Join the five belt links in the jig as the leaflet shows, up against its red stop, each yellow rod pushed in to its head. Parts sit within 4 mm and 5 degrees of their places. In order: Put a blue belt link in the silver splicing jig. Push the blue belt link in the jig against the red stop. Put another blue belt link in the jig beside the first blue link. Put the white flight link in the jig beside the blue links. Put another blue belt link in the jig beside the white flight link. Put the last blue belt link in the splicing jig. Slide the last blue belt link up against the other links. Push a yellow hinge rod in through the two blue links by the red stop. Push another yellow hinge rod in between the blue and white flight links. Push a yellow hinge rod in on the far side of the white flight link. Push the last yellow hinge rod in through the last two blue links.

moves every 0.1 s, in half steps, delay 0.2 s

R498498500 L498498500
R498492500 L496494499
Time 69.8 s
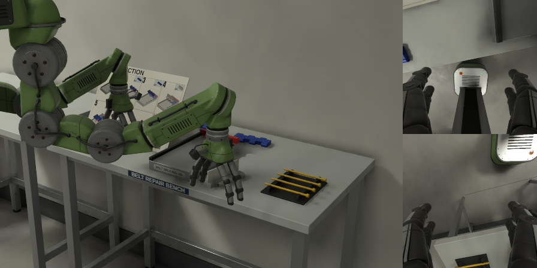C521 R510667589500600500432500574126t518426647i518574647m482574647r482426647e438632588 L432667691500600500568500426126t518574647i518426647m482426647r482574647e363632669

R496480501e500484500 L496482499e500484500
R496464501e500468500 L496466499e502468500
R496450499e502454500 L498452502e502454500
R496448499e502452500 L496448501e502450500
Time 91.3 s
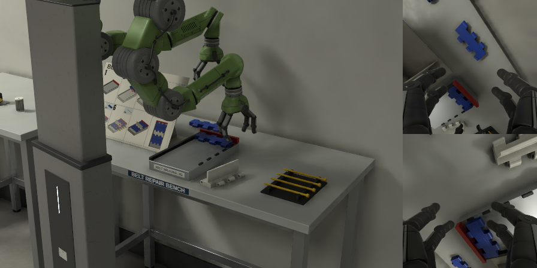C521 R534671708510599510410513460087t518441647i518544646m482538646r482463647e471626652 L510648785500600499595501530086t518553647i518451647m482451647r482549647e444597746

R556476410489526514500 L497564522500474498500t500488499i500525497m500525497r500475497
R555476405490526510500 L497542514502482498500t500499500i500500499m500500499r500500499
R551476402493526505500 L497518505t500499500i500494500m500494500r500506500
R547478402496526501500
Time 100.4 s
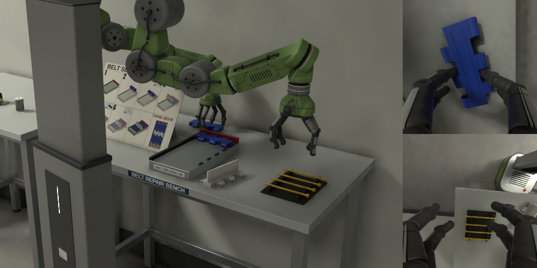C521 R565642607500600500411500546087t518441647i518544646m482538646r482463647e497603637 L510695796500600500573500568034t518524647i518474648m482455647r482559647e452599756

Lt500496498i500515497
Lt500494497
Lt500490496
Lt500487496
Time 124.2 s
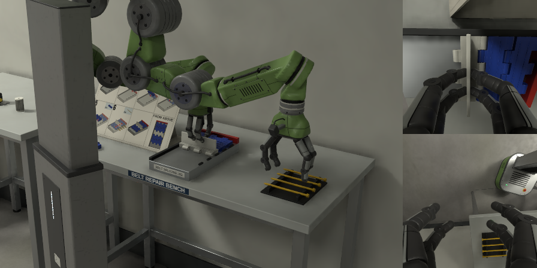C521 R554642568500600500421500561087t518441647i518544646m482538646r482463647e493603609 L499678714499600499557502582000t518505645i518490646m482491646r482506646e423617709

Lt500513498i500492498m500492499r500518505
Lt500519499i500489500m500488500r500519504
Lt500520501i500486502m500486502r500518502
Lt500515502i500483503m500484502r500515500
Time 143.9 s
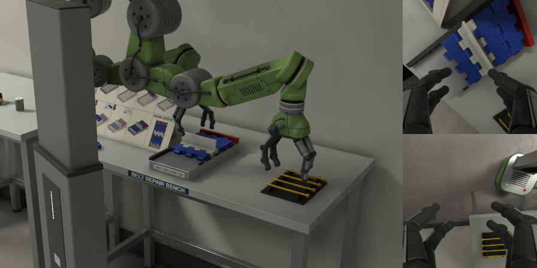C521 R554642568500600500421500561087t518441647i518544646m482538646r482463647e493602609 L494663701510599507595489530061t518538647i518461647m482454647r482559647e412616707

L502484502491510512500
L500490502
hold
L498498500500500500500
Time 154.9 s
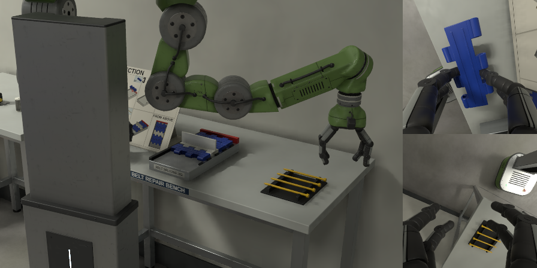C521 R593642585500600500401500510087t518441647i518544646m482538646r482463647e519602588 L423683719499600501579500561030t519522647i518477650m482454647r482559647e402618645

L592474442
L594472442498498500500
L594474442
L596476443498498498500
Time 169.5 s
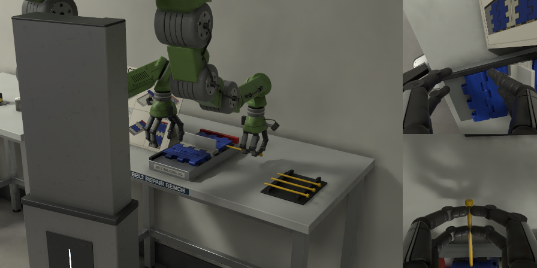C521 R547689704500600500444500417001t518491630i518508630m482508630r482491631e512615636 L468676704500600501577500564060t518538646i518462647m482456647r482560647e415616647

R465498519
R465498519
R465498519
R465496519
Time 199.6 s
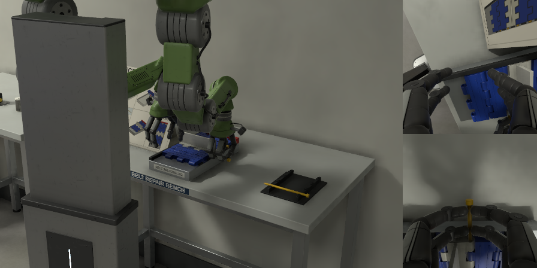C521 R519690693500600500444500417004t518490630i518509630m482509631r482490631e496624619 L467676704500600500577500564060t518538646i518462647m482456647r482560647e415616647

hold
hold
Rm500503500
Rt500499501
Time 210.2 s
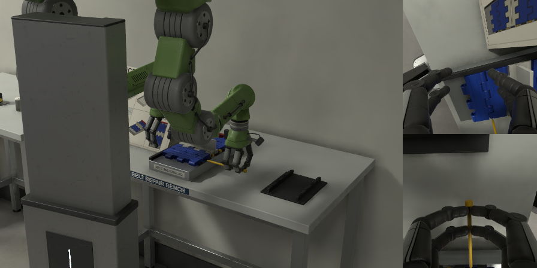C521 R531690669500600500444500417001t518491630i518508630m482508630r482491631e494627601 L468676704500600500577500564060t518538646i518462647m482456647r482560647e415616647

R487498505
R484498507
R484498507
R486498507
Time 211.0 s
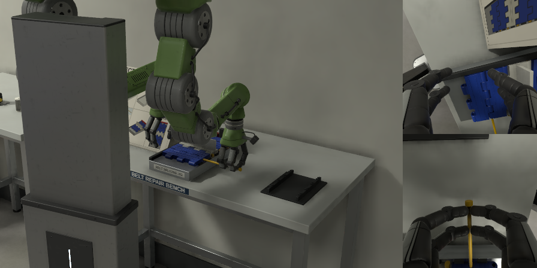C521 R527689672500600500444500417001t518491630i518508630m482508630r482491631e494627602 L468676704500600500577500564060t518538646i518462647m482456647r482560647e415616647

R469498520
R467498520
R467498520
R467498520
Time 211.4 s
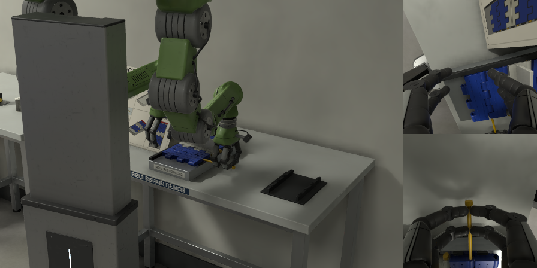C521 R521689676500600500444500417001t518491630i518508630m482508630r482491631e493627603 L468676704500600500577500564060t518538646i518462647m482456647r482560647e415616647

R467498520
R468498518
R470498516
R481498510
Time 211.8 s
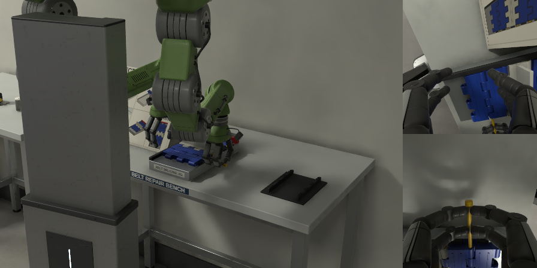C521 R514689680500600500444500417001t518491630i518508630m482508630r482491631e493627606 L468676704500600500577500564060t518538646i518462647m482456647r482560647e415616647

hold
hold
hold
hold
hold
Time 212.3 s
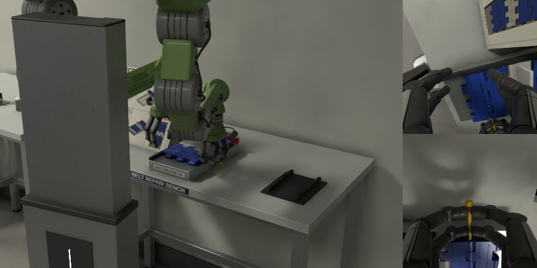C521 R511689682500600500444500417001t518491630i518508630m482508630r482491631e492627607 L467676704500600500577500564060t518538646i518462647m482456647r482560647e415616647

R501498496
hold
hold
hold
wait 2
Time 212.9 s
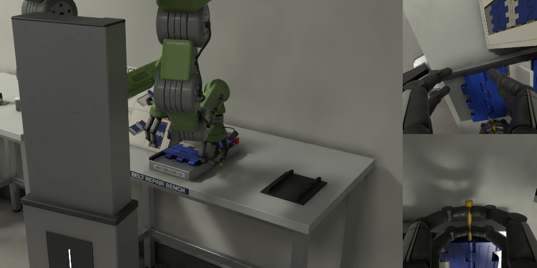C521 R511689682500600500444500417001t518491630i518508630m482508630r482491631e492627607 L467676704500600500577500564060t518538646i518462647m482456647r482560647e415616647

Rt500503498i500495497m500495497r500505497
Rt500500499i500499500m500499500r500501500
Rt500499500i500501500m500501500r500499500
Rt500498500i500502500m500502500r500498500
Rt500497500i500503500m500503500r500497500
Rt500495500i500506500m500506500r500494500
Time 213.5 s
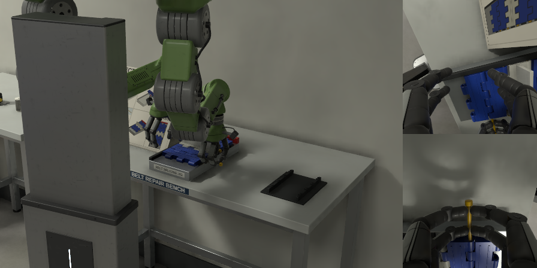C521 R511689682500600500444500417002t518490630i518508630m482508630r482490631e492627607 L467676704500600500577500564060t518538646i518462647m482456647r482560647e415616647

Rt500492501i500509500m500509500r500492500
Ri500508500m500508500
hold
hold
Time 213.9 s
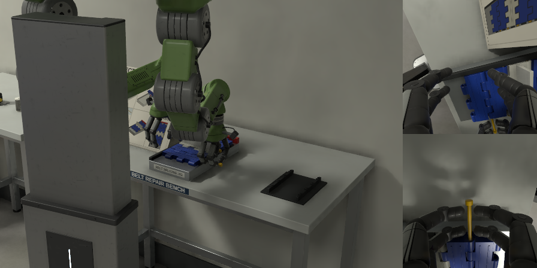C521 R511689682500600500444500417016t518484630i518515630m482515630r482484631e492627607 L467676704500600500577500564060t518538646i518462647m482456647r482560647e415616647

hold
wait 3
R515500487
R534502476
R545502469
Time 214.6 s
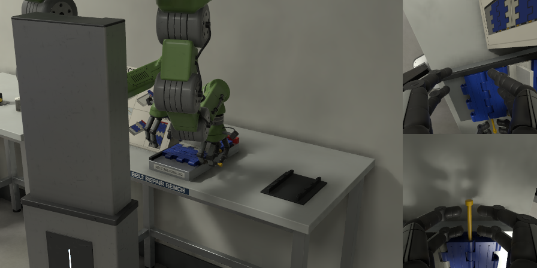C521 R511689682500600500444500417022t518481631i518519630m482519630r482481631e492627607 L467676704500600500577500564060t518538646i518462647m482456647r482560647e415616647

R550502466
R544502466
R534502474
R517502485
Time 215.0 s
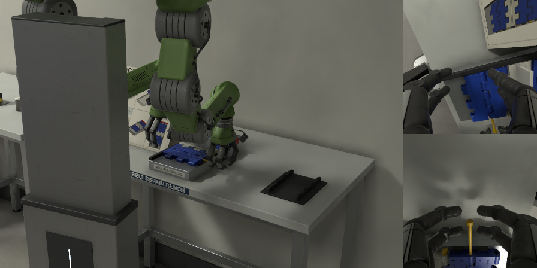C521 R520690676500600500444500417022t518481631i518519630m482519630r482481631e493627604 L467676704500600500577500564060t518538646i518462647m482456647r482560647e415616647

R505500495
hold
hold
hold
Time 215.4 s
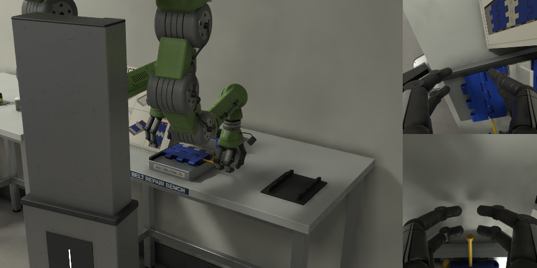C521 R525691673500600500444500417022t518481631i518519630m482519630r482481631e493627602 L468676704500600500577500564060t518538646i518462647m482456647r482560647e415616647

R500498498t500504500i500497500m500497500r500503500
R501498496t500506500i500495500m500495500r500505500
R501500496t500506500r500505500
R498504498t500504500i500495500m500495500r500505500
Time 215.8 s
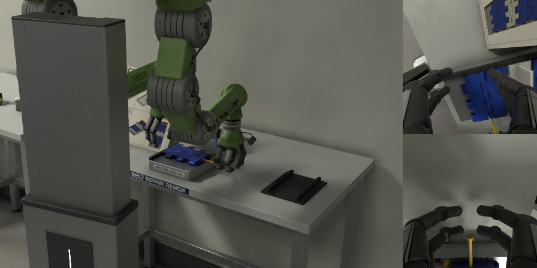C521 R525690673500600500444500417019t518483631i518518630m482518630r482483631e494627602 L468676704500600500577500564060t518538646i518462647m482456647r482560647e415616647

R496502501t500503500i500495500m500495500r500505500
R491500502t500503500i500495500m500495500r500505500
R477498512t500503500i500495500m500495500r500505500
R462498523t500504500i500495500m500495500r500505500
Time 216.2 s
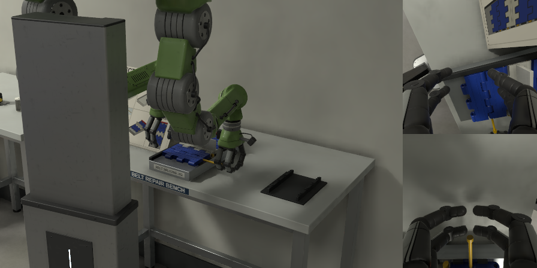C521 R525691673500600500444500417007t518488631i518512630m482512631r482489631e494627602 L468676704500600500577500564060t518538646i518462647m482456647r482560647e415616647

R453498531t500504500i500495500m500495500r500505500
R450498532t500504500i500496500m500496500
R453496529t500501498i500497498m500497498r500504497
R461496522t500508494i500488492m500487492r500514491
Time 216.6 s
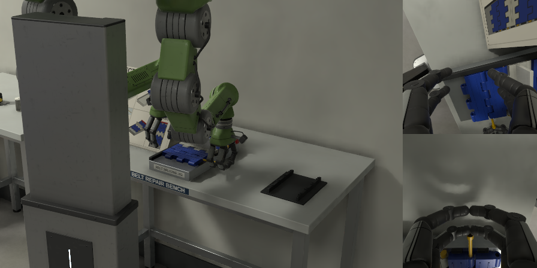C521 R517691678500600500444500417000t518493631i518507631m482507631r482493632e493627604 L468676704500600501577500564060t518538646i518462647m482456647r482560647e415616647

R472496517t500514489i500478483m500478483r500523482
R481496510t500519486i500474478m500473477r500528477
R489496504
Rt500517487
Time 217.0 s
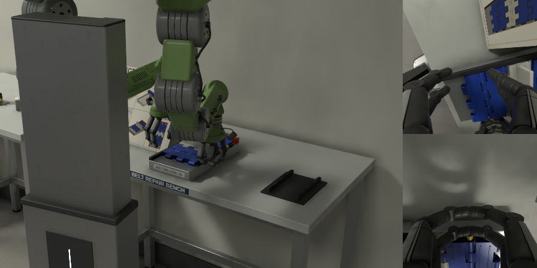C521 R510690683500600500444500417000t518495629i518505629m482505630r482495630e492627608 L467676704500600500577500564060t518538646i518462647m482456647r482560647e415616647

Rm500473478
hold
R502496498t500516488i500474480m500474479r500526478 L496494499
R521482486t500505500i500486495m500485494r500514494 L492474500
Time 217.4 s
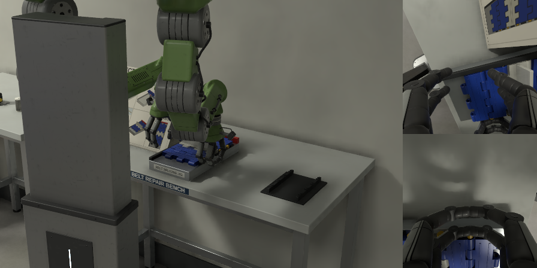C521 R509690683500600500444500417000t518495629i518505629m482505630r482496630e492627608 L468676704500600501577500564060t518538646i518462647m482456647r482560647e415616647

R542462476t500479514i500520515m500520515r500480515 L485448501
R557440483t500454517i500545516m500544516r500455516e512474502 L480424500
R563422501t500458512i500553513m500552512r500448512 L478412497
R563410520t500467504m500538504 L482420500
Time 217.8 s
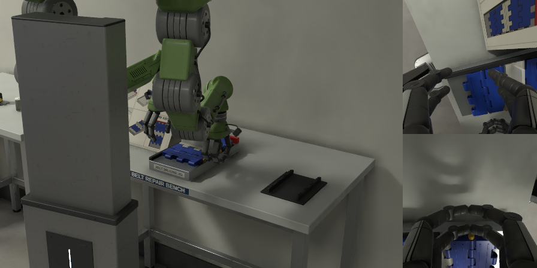C521 R515685681500600500444500417008t518486638i518510638m482511638r482489639e493626607 L466669705500600501577499564060t518538646i518462647m482456647r482560647e414615647

R558410533 L485442501
R546424534 L491468502
R533442525t500497500
R518468512
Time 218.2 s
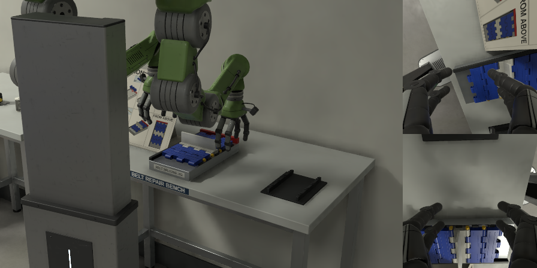C521 R527669684500600501444500417095t518445647i518556647m482556647r482444647e498618614 L462655705501600501577499564060t518538646i518462647m482456647r482560647e413608647

R504488501
hold
L497498495
hold
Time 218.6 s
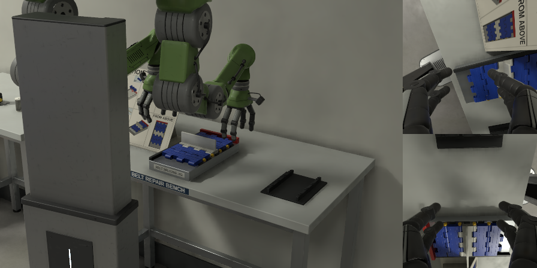C521 R532661688500600500444500417099t518442647i518558647m482557647r482442646e501614618 L462654705500600500577500564060t518538646i518462647m482456647r482560647e413607647

hold
hold
R498500500
R498500500
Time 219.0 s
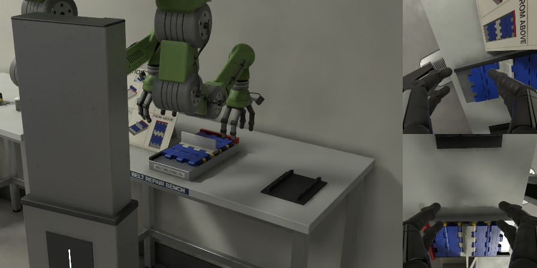C521 R531662688500600500444500417099t518442647i518558647m482557647r482442646e501614618 L462654705500600500577500564060t518538646i518462647m482456647r482560647e413607647

hold
hold
hold
hold
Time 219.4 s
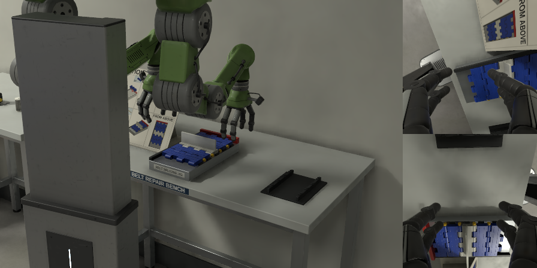C521 R531662688500600500444500417099t518442647i518558647m482557647r482442646e501614619 L462654705500600500577500564060t518538646i518462647m482456647r482560647e413607647

hold
hold
hold
hold
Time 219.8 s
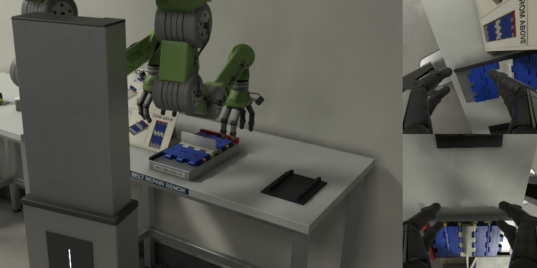C521 R531662688500600500444500417099t518442647i518558647m482557647r482442646e501614619 L462654705500600500577500564060t518538646i518462647m482456647r482560647e413607647

done
